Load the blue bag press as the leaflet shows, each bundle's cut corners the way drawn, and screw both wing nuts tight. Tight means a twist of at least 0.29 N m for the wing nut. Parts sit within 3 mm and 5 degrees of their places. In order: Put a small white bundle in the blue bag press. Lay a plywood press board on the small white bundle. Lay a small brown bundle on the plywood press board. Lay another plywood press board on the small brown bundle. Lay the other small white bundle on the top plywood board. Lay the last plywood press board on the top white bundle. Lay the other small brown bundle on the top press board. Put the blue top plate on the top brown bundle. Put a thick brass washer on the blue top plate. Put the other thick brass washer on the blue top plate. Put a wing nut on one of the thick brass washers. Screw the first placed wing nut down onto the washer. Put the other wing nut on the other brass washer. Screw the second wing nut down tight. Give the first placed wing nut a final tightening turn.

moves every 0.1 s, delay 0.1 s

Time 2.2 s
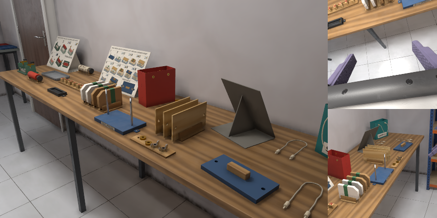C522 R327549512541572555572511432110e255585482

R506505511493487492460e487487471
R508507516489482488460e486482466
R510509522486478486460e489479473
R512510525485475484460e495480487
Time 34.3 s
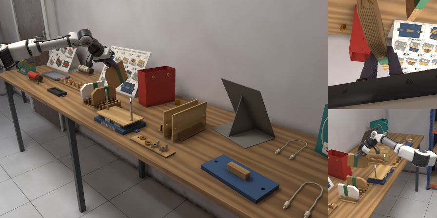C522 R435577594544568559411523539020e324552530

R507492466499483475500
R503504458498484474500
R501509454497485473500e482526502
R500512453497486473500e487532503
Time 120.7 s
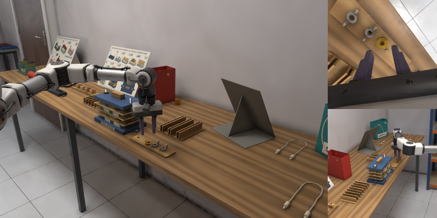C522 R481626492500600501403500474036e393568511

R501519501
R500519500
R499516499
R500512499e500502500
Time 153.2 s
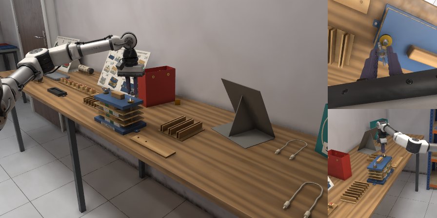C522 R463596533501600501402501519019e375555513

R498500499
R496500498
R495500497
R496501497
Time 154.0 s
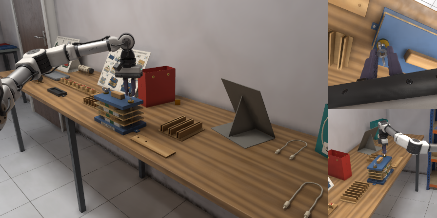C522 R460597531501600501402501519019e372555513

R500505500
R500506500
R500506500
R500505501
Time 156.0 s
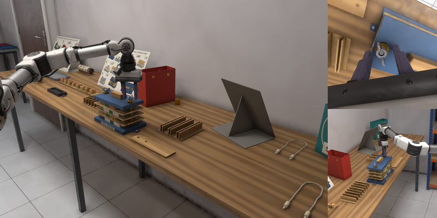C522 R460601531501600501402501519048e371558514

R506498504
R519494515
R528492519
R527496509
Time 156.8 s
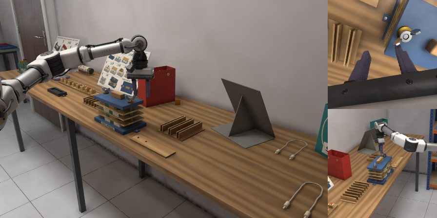C522 R474599531501600501402501519048e386557512

R490499476e485499503
R481499482e478500504
R475500492e474500504
R473500503e474500503
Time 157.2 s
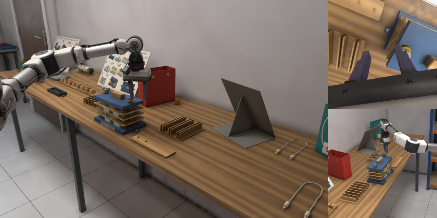C522 R467599524502600502402501519047e377556513

R477501513e480501502
R484500522
R495501527
R506501527
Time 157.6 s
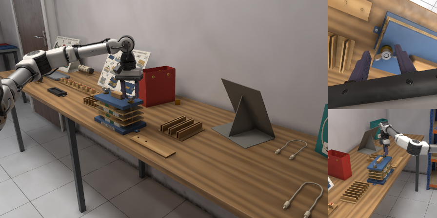C522 R461599531502600501402502519048e372557513

R516501521
R524501510
R527501500
R525500490e521496495
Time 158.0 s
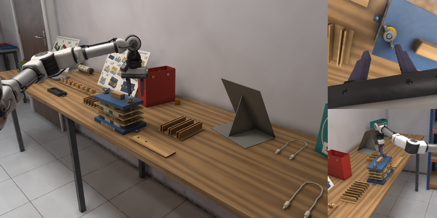C522 R469599536501600501402501518049e382558512

R519500481
R510500475
R499500473
R487499477
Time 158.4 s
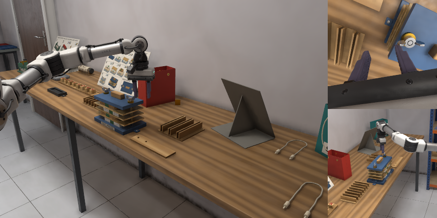C522 R473599527501600501402501519048e384557512

R479499484
R474500496e474499504
R474500506e477499503
R479500516e481499501
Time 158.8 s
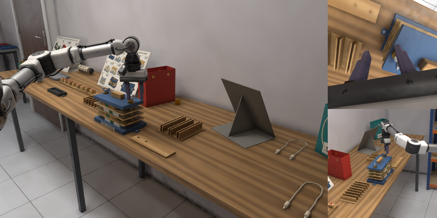C522 R464599524502600501402501519048e374557513

R487500523
R498500527
R505501521
R507501505
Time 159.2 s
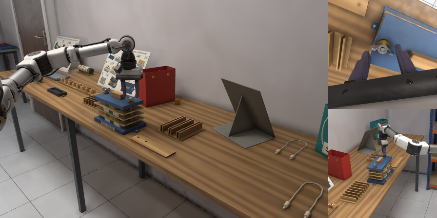C522 R462599534501600501402501518048e374557513

R505500494
R504500492
hold
hold
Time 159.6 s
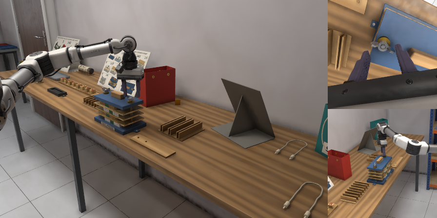C522 R462599533500600501402500518050e374557513

hold
R514500510499489499500
R525500520499478499500
R529500511500478500500e531496494
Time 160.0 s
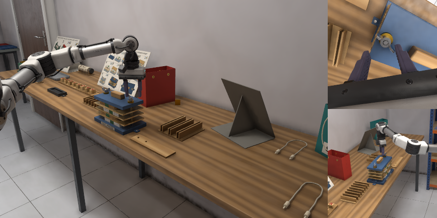C522 R467599537500600501400500503049e380558513

R526500496500483500500e524495494
R518499483500486499500
R508500477500487499500
R495499476500487499500
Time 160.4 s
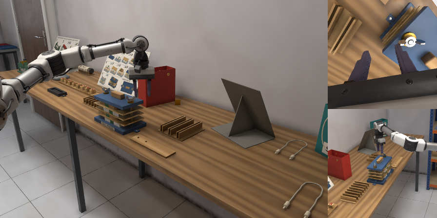C522 R474599533501600501402501480048e386556511

R484499480500487500500
R475499491500487500500
R471499501500487500500e471495503
R473499512499487501500
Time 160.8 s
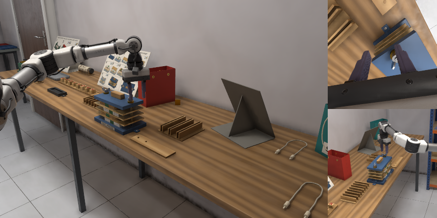C522 R465599528501600502408502462048e376555513

R479500522499487501500
R490501529499487501500
R500501531500487500500
R512500526500487500500
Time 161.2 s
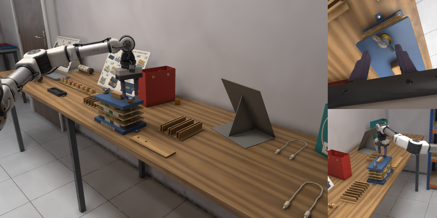C522 R460599539501600501417501445049e374556513

R521500518500487501500
R525501506501487501500
R525501495501487500500e523497495
R518500483501487500500e511494496
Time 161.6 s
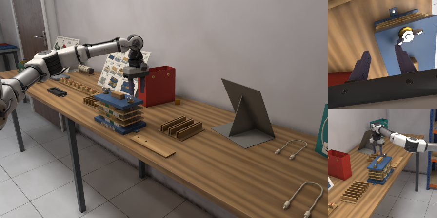C522 R469599542499600501429500429048e385556511

R509499476500487500500
R496499475500487500500
R484499478500487499500
R475499486500487500500
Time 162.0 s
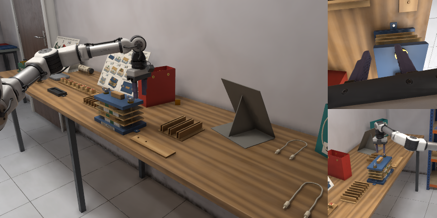C522 R469599533500600502444502417047e381554512

R471499494499488500500
R473499506499496500500e475497502
R478500514499503501500
R492500511500504501500
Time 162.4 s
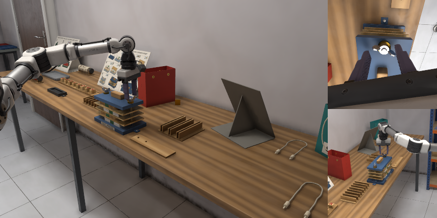C522 R458599534500600502451502413048e370553513

R506500502500502501480
R509500494
R505502491
R501507493
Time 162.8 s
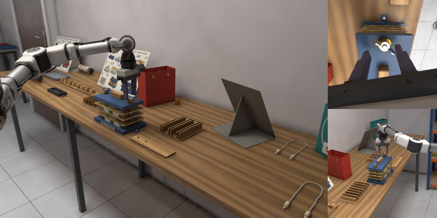C522 R460599532499600501449501414034e372553513

R501510498
R501508500
R500502499500501500472
hold
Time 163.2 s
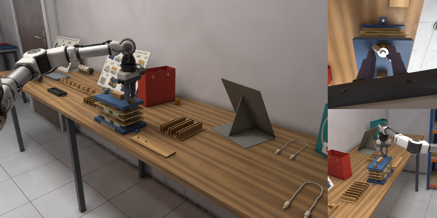C522 R460602531499600502449501414020e372555513

R500499501
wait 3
R500499501500519500500
R500499501500538500500e501504501
R500499501500546500500
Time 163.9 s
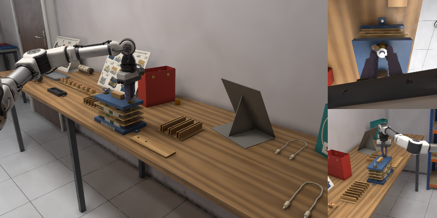C522 R460602531499600502434501425019e372556513

R500499501500547500500e499502500
R500499501500547500500
R499499501500547500500
R499499501500547500500e501504501
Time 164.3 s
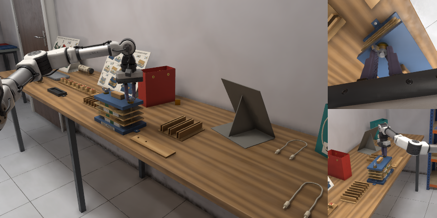C522 R460602531499600502401500484019e372558514

R499499501500547500500
R499499500500547500500e500502500
R499499501500546500500
R498499501500537500500
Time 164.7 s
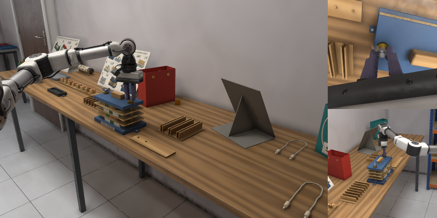C522 R461602531499600501414499550019e373560514

R498499501500527500500
R498499501500522501500e500499500
R498499501500522501500
R498499501500521501500
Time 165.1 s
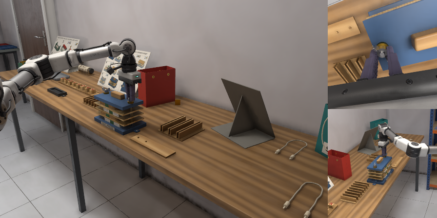C522 R461602531499600501441499581019e373561514

R498499501500521501500
R498499501500521501500
R498499501500522501500e498498499
R497499501500525500500
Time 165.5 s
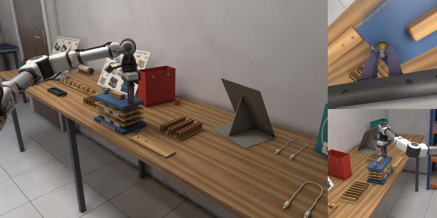C522 R461602531499600501468499595019e373561514

R498499502500527500500
R500500500500499500500
hold
hold
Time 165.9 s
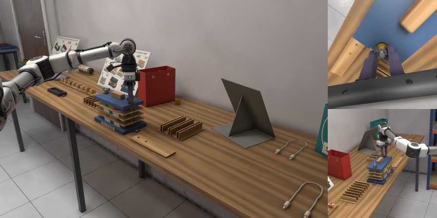C522 R460602531500600501477499597020e373562514

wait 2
R500500500500503500500
hold
R500500500500503500500
hold
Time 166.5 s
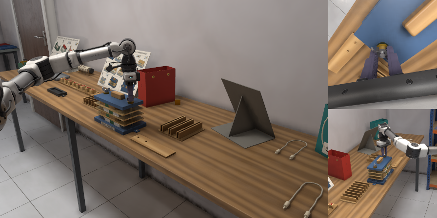C522 R460602531499600501478499598019e373562514

hold
R500500500500503500514
R500500500500503500511
hold
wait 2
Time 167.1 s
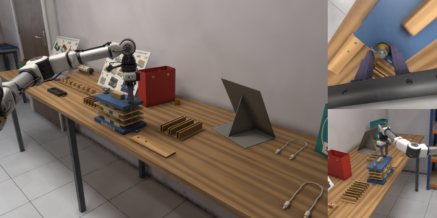C522 R460602531499600501480499598031e373562514

hold
R500497500
R500493500e500493499
R500487501500499500500e500490498
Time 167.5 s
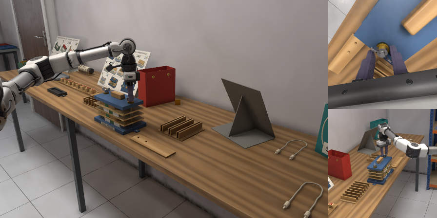C522 R461601531499600501481499598030e373561514

R498480502500496499500e498483497
R496477504500489499505e497482497
R493480507501479498500e493486498
R490487511501469497500e487492499
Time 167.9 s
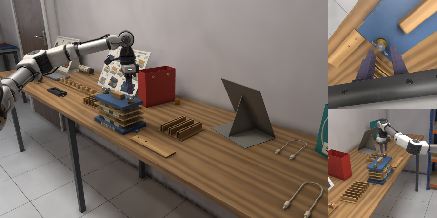C522 R459592533501600501464499593035e372555513

R487494515501461496497e481493499
R485497516501456495500e479494499
R484499516502454495500e478494498
R483500518501454496507
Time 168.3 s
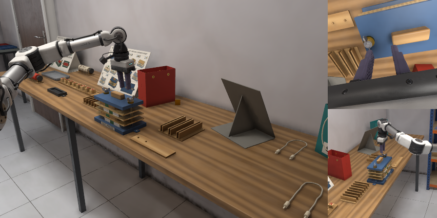C522 R453590539507600507416502555032e363552512

R481500520500456497500
R478501523499460498500
R474503526498463500500e488496498
R471504528496466501500e490496498
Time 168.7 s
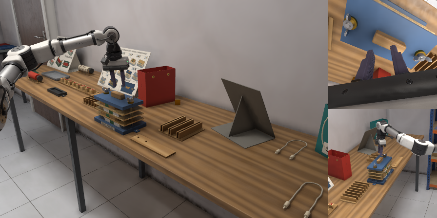C522 R443591549505599510400505497032e357551512

R469505530495469501500e492499499
R469505530495472502500
R471505528495474502500
R478504521496480501500
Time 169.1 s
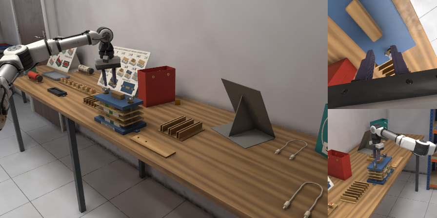C522 R430593561500600503411502455032e355552512

R485503514498487501500
R492501508499492501500
hold
hold
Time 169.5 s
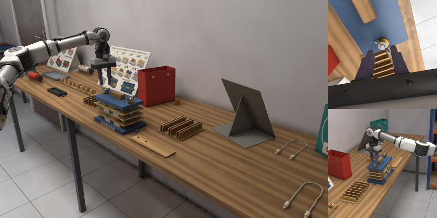C522 R426593565499600501418500443032e355553512

hold
hold
R500504501500498500500
R499508501500496500500
R499514500500497500500e496503500
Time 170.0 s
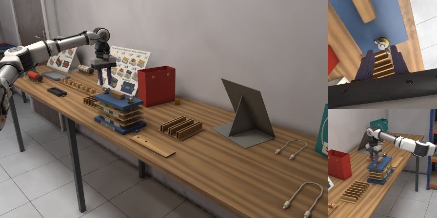C522 R426595566499600501419500441032e355553512

R500517500
R500515500
R500511500
R500506500
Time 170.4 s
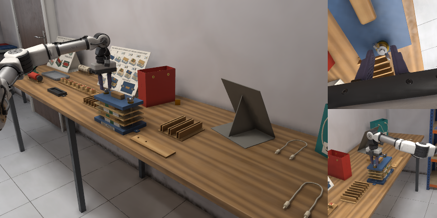C522 R426601566499600501420500440032e353556512

hold
hold
R500499500500501500468
hold
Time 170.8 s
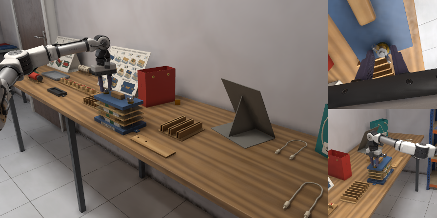C522 R426602566499600501420500441032e353556512

hold
hold
hold
hold
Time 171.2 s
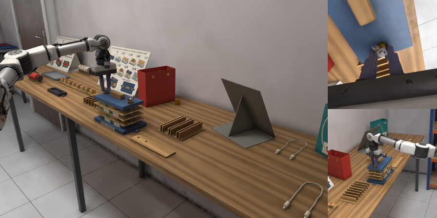C522 R426602566499600501419500441019e353556512

hold
hold
R500500500500517500500
R500500500500533500500e500502500
R500500500500540500500
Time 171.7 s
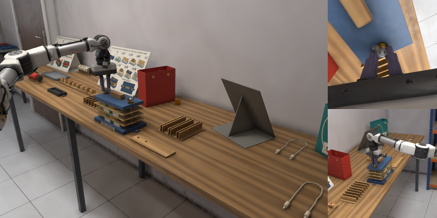C522 R426602566499600501408499461019e353556512

R500500500500541500500
R500500500500542500500e499503500
R499500500500540499500
R499500500500533499500
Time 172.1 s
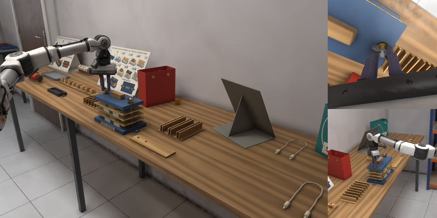C522 R426602566499600501402499520019e354558513

R499500500500526500500e500500500
R499500500500522500500
R499500500500521500500
R499500500500521500500
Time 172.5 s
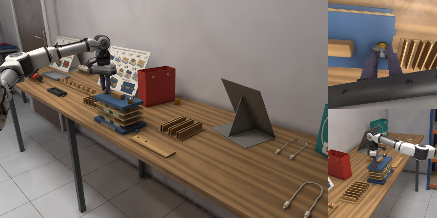C522 R426602566499600501415499553019e354559513

R499500500500521500500
R499500500500522500500e500499500
R498500500500522500500
R498500500500524500500
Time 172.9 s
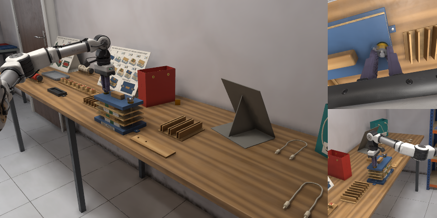C522 R426602566499600501436499577019e354559513

R498500500500527500500
R498500500500528500500e499500500
R498500501500528500500
R498500501500528500500
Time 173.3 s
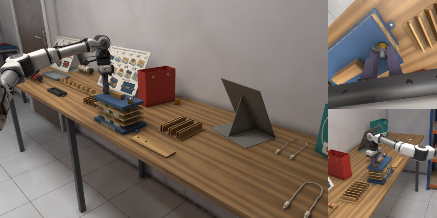C522 R426602565499600501471499596019e354560513

R498500501500528500500
R498500501501528500500e499500500
R498500501501529500500
R498500501501529500500
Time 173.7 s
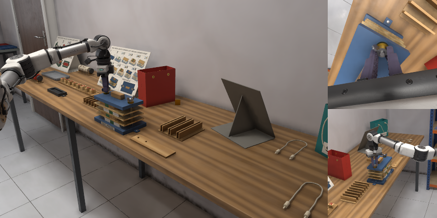C522 R426602565500600500513500599019e354561513

R498500501501528500500
R498500501501528500500e499499500
R500500500500497500500
hold
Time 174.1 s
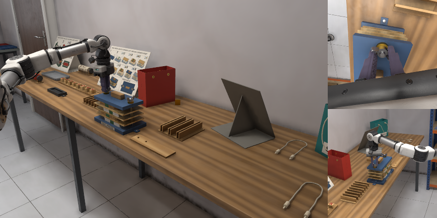C522 R426602565499600501531500595021e354561513

hold
hold
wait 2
R500500500500503500500
hold
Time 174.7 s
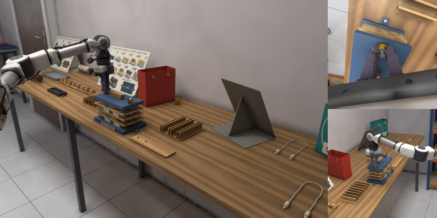C522 R426602565499600501527499596019e354561513

hold
R500500500500502500515
R500500500500502500511
hold
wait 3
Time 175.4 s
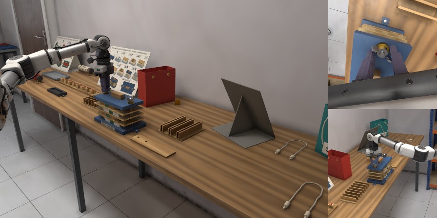C522 R426602565499600501528500596030e354561513

R500499500
R500495500
R500490500
R499481498500500499500
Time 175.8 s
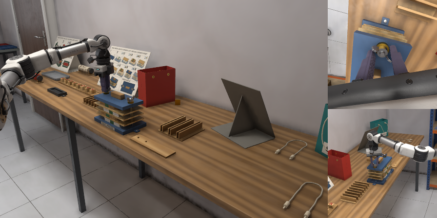C522 R426600565499600501529500596030e354560513

R497473494499498497540
R492468486499494493540
R488466478498491488540e464493491
R482469468498488483540e448501487
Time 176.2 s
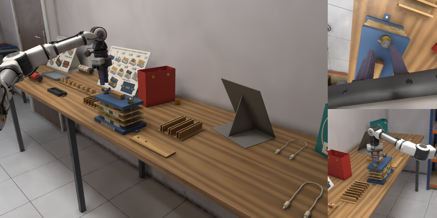C522 R424589561507600500523498597030e346557511

R478475460497485481540e439511482
R477483458497484481535e437519477
R479489462497486483500
R484493472498490487500
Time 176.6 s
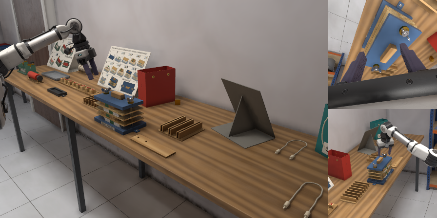C522 R415580545533594502502497600080e321563502

R490496482498494492500
R496499491
hold
R500500499500500499500
